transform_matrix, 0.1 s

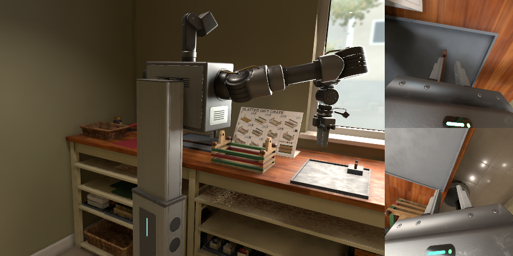R 435 -456 210, 0 0 -100, -70 -71 0, 38. L 644 316 79, -1 0 -100, -99 -11 1, 28. Base. Camera -904 -900 515, 73 66 -19, 68 -74 3
right matrix: 0.711 -0.703 0.002 0.435 -0.703 -0.711 0.001 -0.456 0.001 -0.002 -1.000 0.210; gripper: 0.038
left matrix: 0.109 -0.994 -0.009 0.644 -0.994 -0.108 -0.002 0.316 0.001 0.009 -1.000 0.079; gripper: 0.028
base: 0.000 0.000 0.000

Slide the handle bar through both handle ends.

right matrix: 0.710 -0.704 0.000 0.436 -0.704 -0.710 -0.002 -0.455 0.001 0.001 -1.000 0.210
left matrix: 0.177 -0.984 0.000 0.655 -0.984 -0.177 0.004 0.323 -0.003 -0.001 -1.000 0.062
